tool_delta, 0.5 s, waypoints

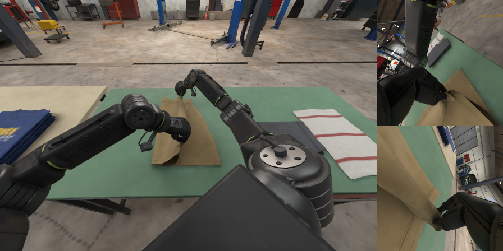R -46 478 679, 3 91 41, -99 -4 16, 0, tips 14 34 104, 20 46 106, 2 39 106, -10 38 103, -23 40 92. L -23 378 260, 2 99 17, -99 5 -16, 0, tips 12 -33 105, 18 -42 106, 2 -39 106, -10 -38 103, -23 -40 92. Base. Head -37 49. Camera 1370, 0 75 66, 100 0 0

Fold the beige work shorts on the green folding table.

R502492509486505510500t500517492i497487495m502493496l500500500 L516451545t506462476i496523487m503513492r500500500l500500500 B500500500
